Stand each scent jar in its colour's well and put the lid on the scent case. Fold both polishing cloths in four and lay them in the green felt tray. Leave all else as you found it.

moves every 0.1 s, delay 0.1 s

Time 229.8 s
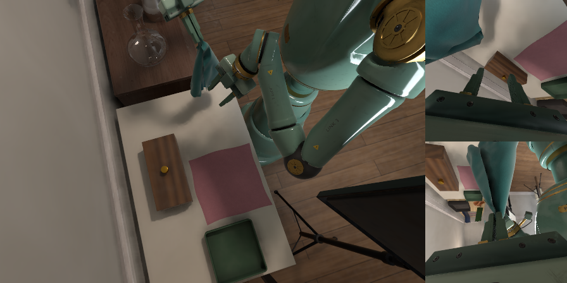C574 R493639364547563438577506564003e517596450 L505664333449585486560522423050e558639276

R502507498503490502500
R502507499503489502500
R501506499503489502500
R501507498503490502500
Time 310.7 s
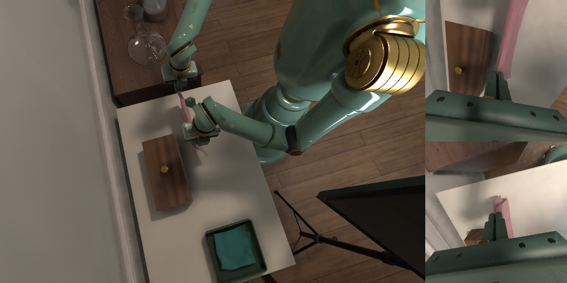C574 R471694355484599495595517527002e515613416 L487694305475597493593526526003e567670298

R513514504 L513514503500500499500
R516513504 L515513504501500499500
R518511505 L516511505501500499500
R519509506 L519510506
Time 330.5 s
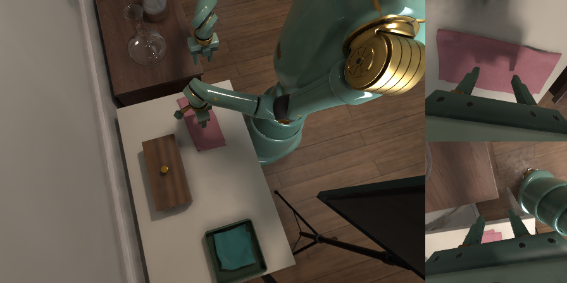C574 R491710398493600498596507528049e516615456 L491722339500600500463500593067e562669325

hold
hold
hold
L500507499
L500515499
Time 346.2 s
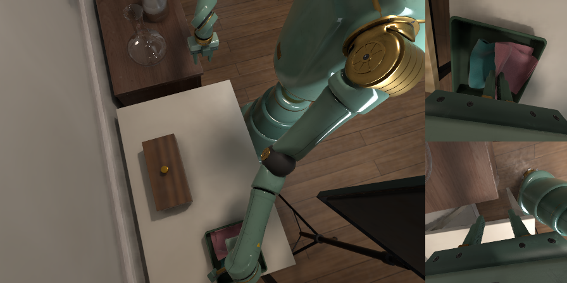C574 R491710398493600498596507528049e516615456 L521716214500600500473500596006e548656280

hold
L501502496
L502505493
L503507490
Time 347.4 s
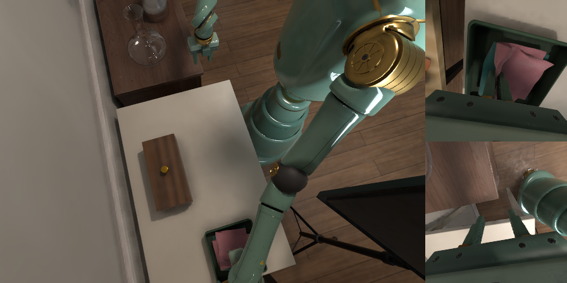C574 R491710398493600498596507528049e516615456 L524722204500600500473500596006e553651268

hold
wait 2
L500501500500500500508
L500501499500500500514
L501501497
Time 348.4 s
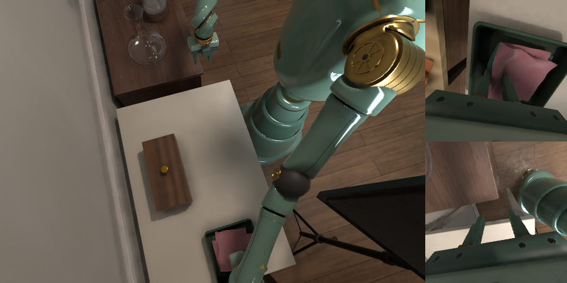C574 R491710398493600498596507528049e516615456 L525723201500600500473500596023e553648264

L502499493
L502499494
L502499494500500500504
L501499497
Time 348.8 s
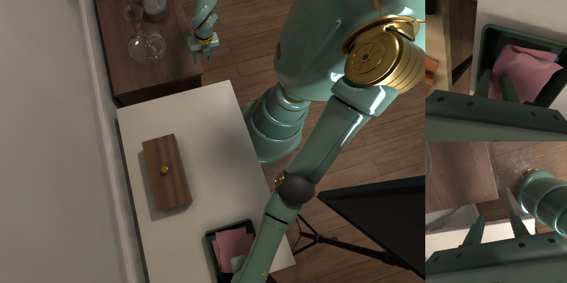C574 R491710398493600498596507528049e516615456 L525723198500600500473500596023e554644260

hold
L500499500500500500497
hold
hold
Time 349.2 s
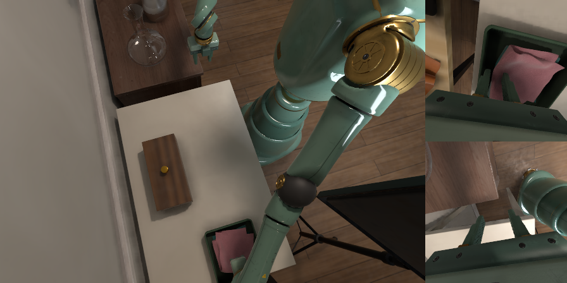C574 R491710398493600498596507528049e516615456 L525723198500600500473500596024e554643260

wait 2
L500494500
L500488500500500500506
L501482501
L502478502500500500519
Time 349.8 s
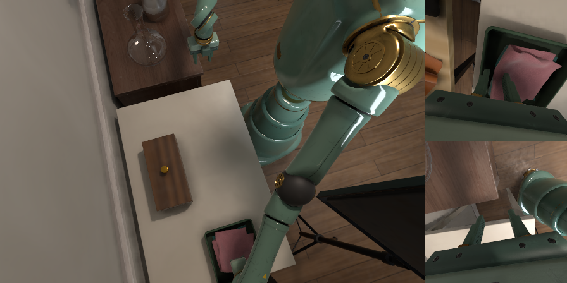C574 R491710398493600498596507528049e516615456 L525719198500600500473500596030e553646262

L502477507
L501478511500500500519
L500481515
L500483517500500499514
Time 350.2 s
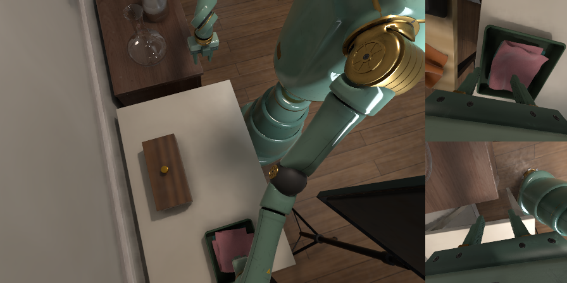C574 R491710398493600498596507528049e516615456 L526709201499600500473500596068e550651271

L500487518
L500491517501500500508
L499493513
L499495510
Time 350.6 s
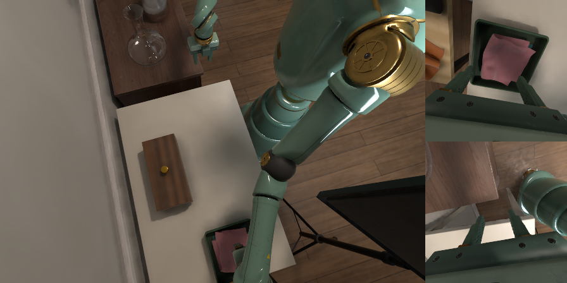C574 R491710398493600498596507528049e516615456 L525704208499600500473500596090e546654278

L500498506
hold
hold
L500500499500495500503
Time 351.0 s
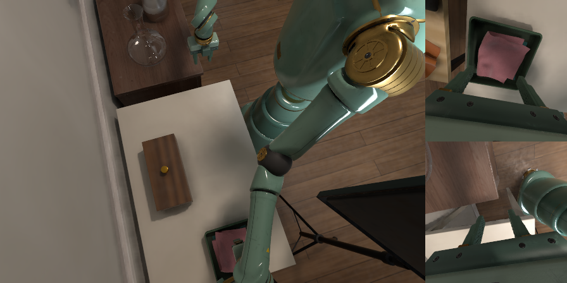C574 R491710398493600498596507528049e516615456 L525704210500600500473500596090e545654280

L500501498500491500500
L500502497500487500495
L500502497500483500494
L499502496500482500500
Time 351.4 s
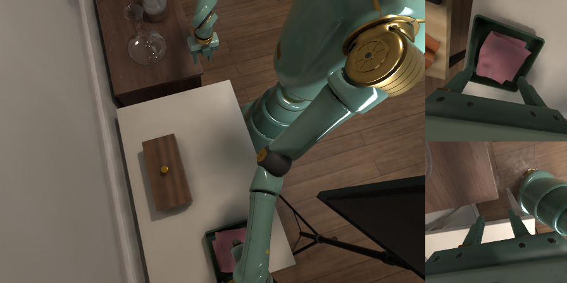C574 R491710398493600498596507528049e516615456 L525704209500600500458500591087e544653279

L500502496500482500500
L500502496500482500500
L499502497500482500497
L500502496500482500500
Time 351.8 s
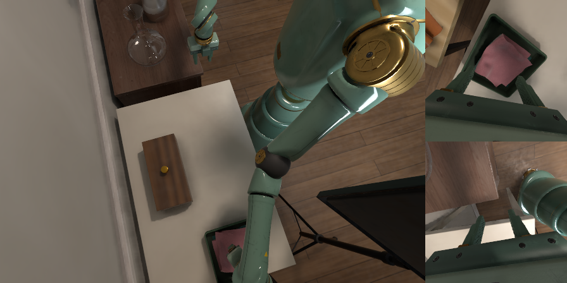C574 R491710398493600498596507528049e516615456 L525706208500600500435500576084e542651278

L500502496500482500500
L499502496500482500500
L500502496500482500500
L500502497500482500500
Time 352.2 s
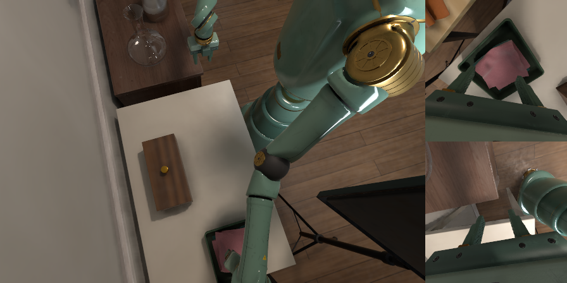C574 R491710398493600498596507528049e516615456 L524707206500600500416500555084e541649276

L500503497499482500496
L500503497500482500500
L499502496500482500500
L499502496500482500500
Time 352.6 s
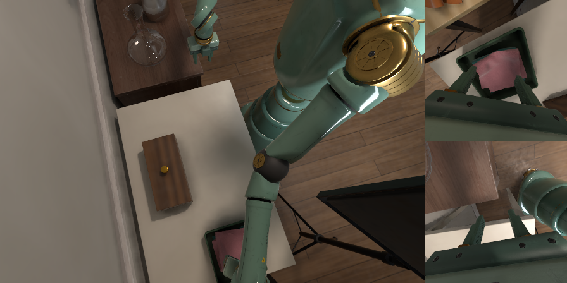C574 R491710398493600498596507528049e516615456 L524708204500600500405500530080e540647274

L500502496500482500500
L500502496500483500500
L500502496500482500497
L500502497500482500500
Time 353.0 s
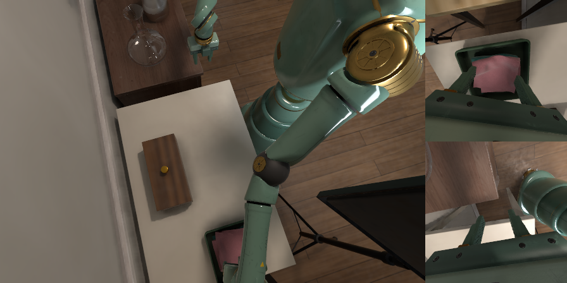C574 R491710398493600498596507528049e516615456 L524709203500600500400500503079e540645272

L500503497499483500500
L499505497499484500500
L500508497500486500500
L500515498500492500500
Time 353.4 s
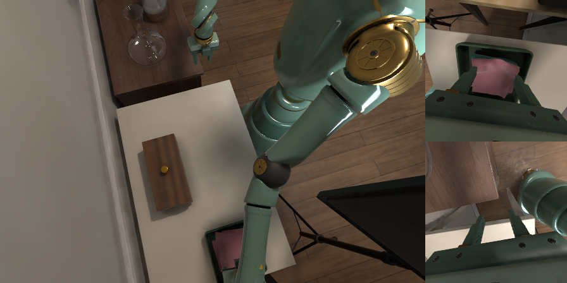C574 R491710398493600498596507528049e516615456 L524711201500600500403500477077e540644270

L500520498500497500503
L500518499
L501513499500500500496
L501507500
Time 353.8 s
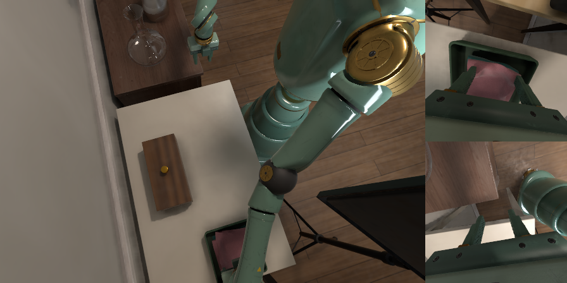C574 R491710398493600498596507528049e516615456 L524719201500600500404500472080e545643266

hold
hold
hold
hold
L501504501
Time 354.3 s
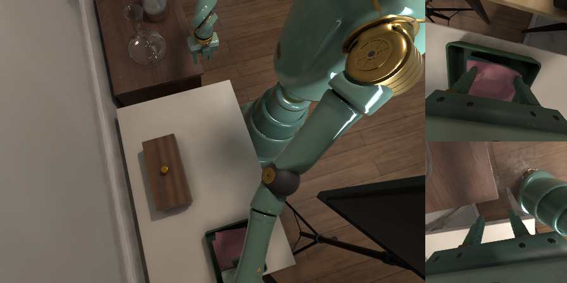C574 R491710398493600498596507528049e516615456 L524720201500600500404501472076e545644266

L501508501
L501509500
L502508500
L501507500
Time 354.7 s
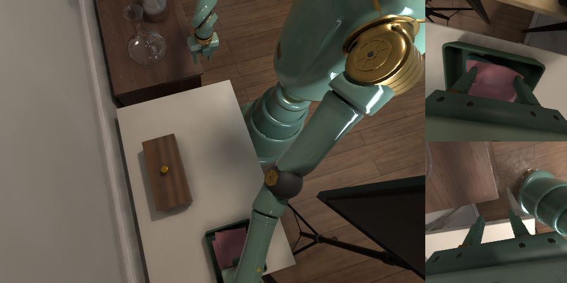C574 R491710398493600498596507528049e516615456 L524724201501600500404501472076e547643264

L500505500
L500503500
hold
hold
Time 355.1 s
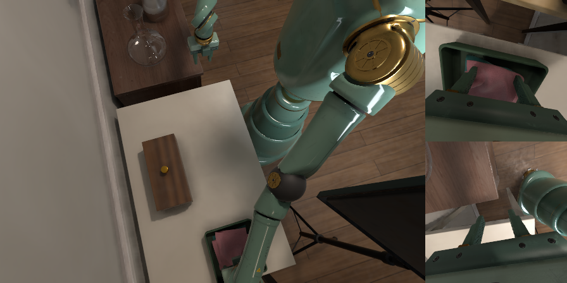C574 R491710398493600498596507528049e516615456 L524725201500600500404500472076e548643263

hold
L500495501
L500488501
L500481501
L500475501500500500507
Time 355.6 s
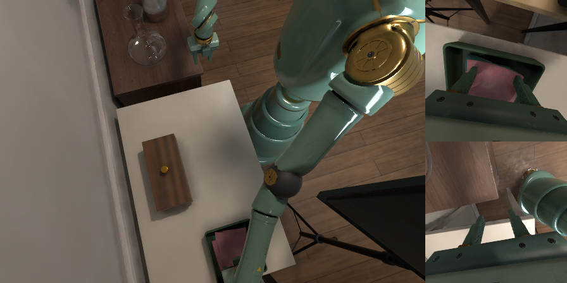C574 R491710398493600498596507528049e516615456 L524720201500600500404500472076e545644267

L501473504
L501474507500500500508
L500474509
L500474509500500500506
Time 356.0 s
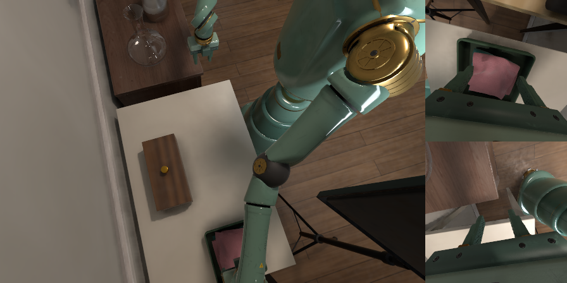C574 R491710398493600498596507528049e516615456 L524709203500600500404499473091e538644274

L500477508
L500480507501500499503
L500484506
L500489504
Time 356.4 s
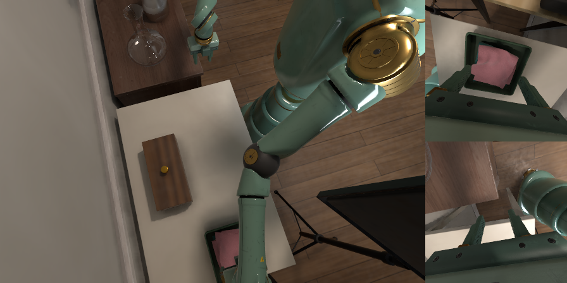C574 R491710398493600498596507528049e516615456 L524700206500600500404500472100e532642278

L500494502
L501498501
hold
hold
L506503504500500500493
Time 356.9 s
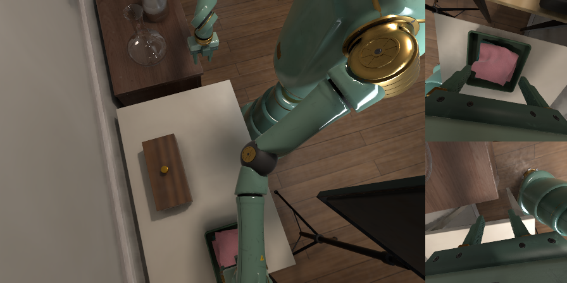C574 R491710398493600498596507528049e516615456 L524699207500600500404500473100e532641278

L513507510500500500479e504512511
L519511515
L523514519500500500487
L525515520
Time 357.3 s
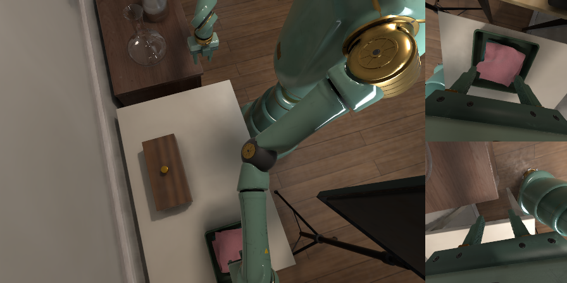C574 R491710398493600498596507528049e516615456 L530702211500600500404500473066e533647285

L525515520500500500486
L524516520
L523517519
L518518515
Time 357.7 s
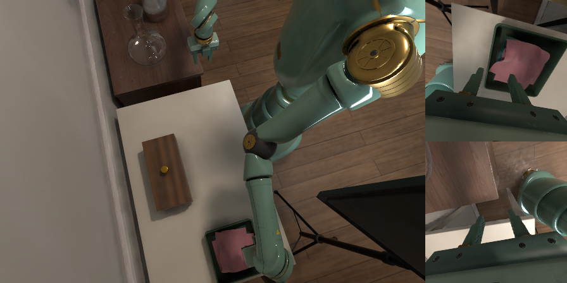C574 R491710398493600498596507528049e516615456 L541709220499600500404499473052e536654293

L513519510
L508517506
L504514504500500500503
L502508503
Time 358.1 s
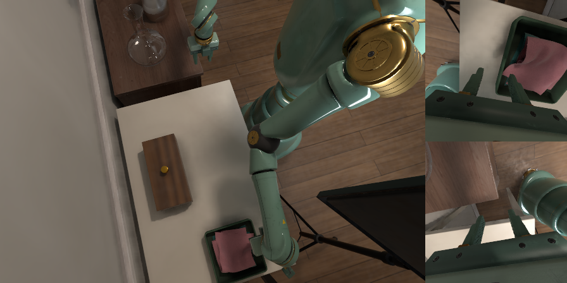C574 R491710398493600498596507528049e516615456 L546717224500600500404500473053e540658296

L501502501500500500495
hold
hold
hold
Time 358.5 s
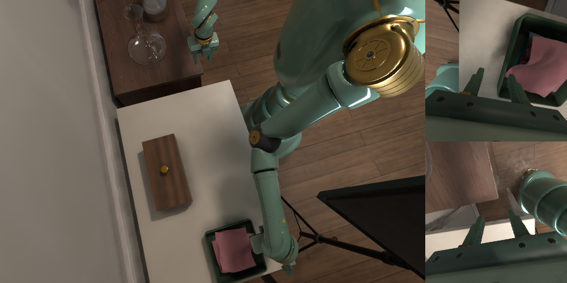C574 R491710398493600498596507528049e516615456 L546718225500600500404500473050e540658296

hold
L500508501
L500517502
L501518502
L501515501
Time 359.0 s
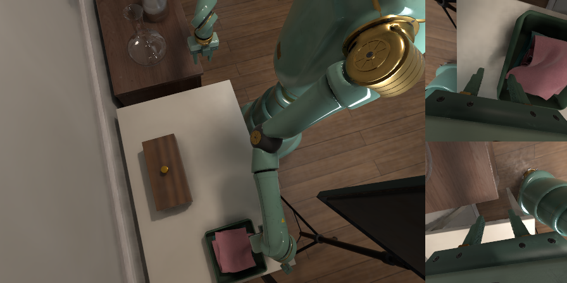C574 R491710398493600498596507528049e516615456 L546723225500600500404500473050e543660297

L500511500
L500508500
hold
hold
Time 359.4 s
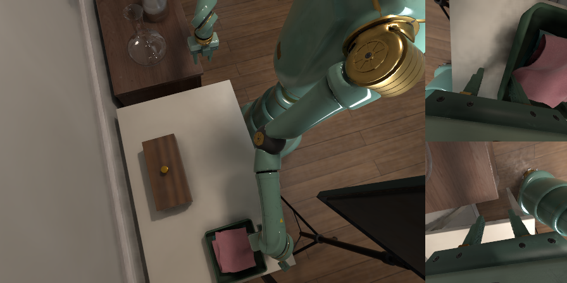C574 R491710398493600498596507528049e516615456 L546728225500600500404500472050e545661296

hold
L499501502
L497501503
L495500504
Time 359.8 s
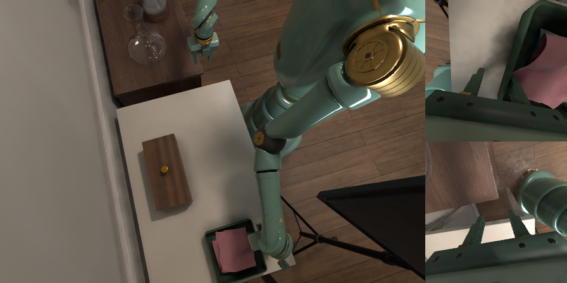C574 R491710398493600498596507528049e516615456 L545728226500600500404500472050e545661297

L495500505
L495500505
L495501505
L496501505
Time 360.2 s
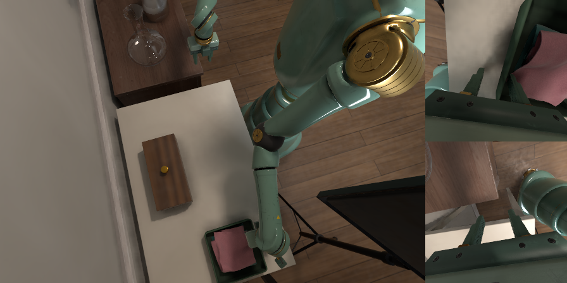C574 R491710398493600498596507528049e516615456 L543728228500600500404500472050e543660299

L496500504
L497500503
hold
hold
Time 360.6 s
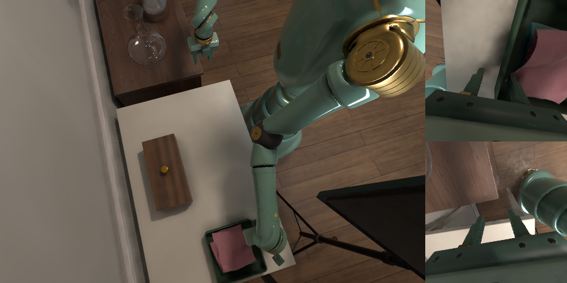C574 R491710398493600498596507528049e516615456 L542728229500600500404500472050e543660300

hold
L501494500
L501487500
L500480500e494496502
L500475500500500500512
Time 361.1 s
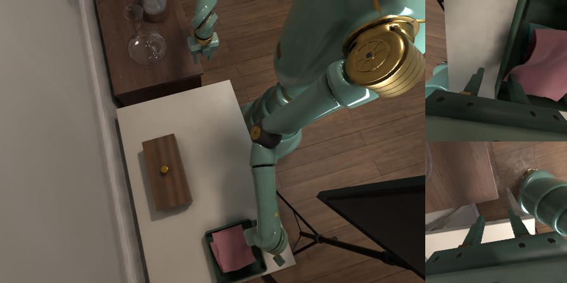C574 R491710398493600498596507528049e516615456 L542724229500600500404500472050e541659301

L499474498
L497474496501500500519
L496474494
L496475494500500499513
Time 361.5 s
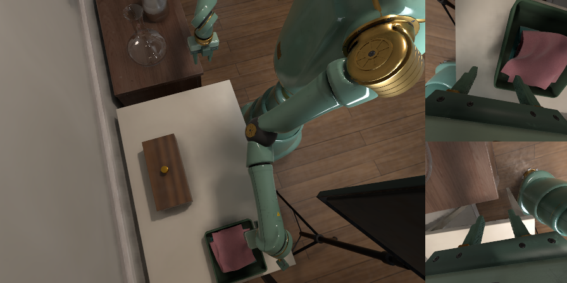C574 R491710398493600498596507528049e516615456 L541713228499600500404500473079e535655299

L496477494
L497480495500500500508
L497484496
L498488497
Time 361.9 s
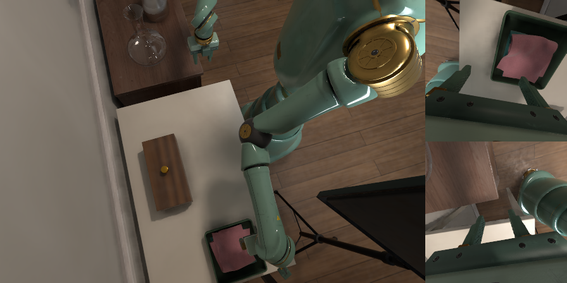C574 R491710398493600498596507528049e516615456 L539703225500600500404500473100e531651297

L499494498
hold
hold
hold
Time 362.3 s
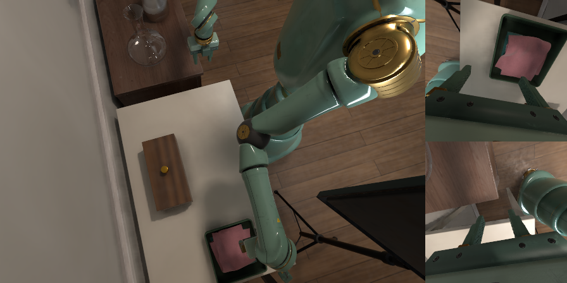C574 R491710398493600498596507528049e516615456 L539701225500600500404500473100e531650296

R500500501500500499507 L499495506
R500500501500500499520 L497490513500500500503
L495486520
R501499500500500501513 L494484525
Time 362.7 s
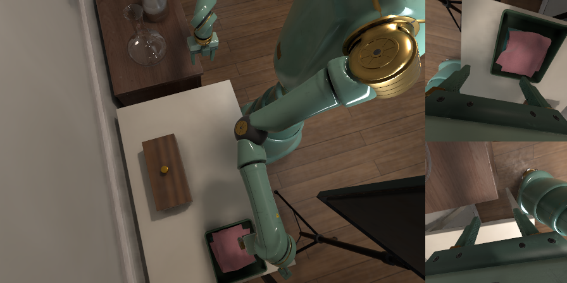C574 R491710398494600498596506528069e516615456 L537697230500600499404500472103e528648301

L494482527
R500500500500500500513 L494482526501500500504e490492523
R500500500 L494482526e492492523
R501499500500500500509 L493482526
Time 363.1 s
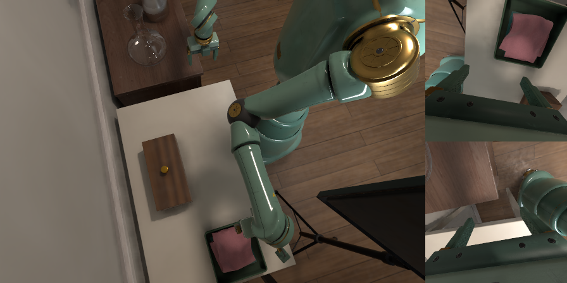C574 R491710398494600498596507528095e516615456 L535690241500600500404500473107e523645312

R501499500 L494483524
R500500500500501500505 L495486521
L496489516
R500500500500500500500 L497492512
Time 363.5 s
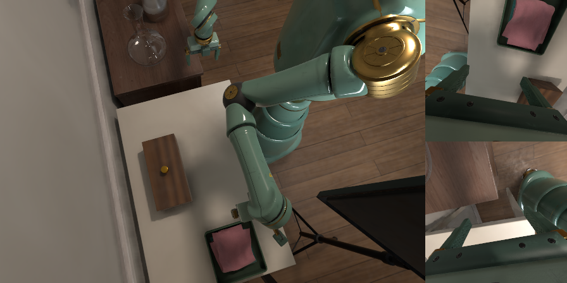C574 R491710398494600498596507527109e516615456 L532683250500600500404499473107e521640320

L500496506
R501499500 L500499502
hold
hold
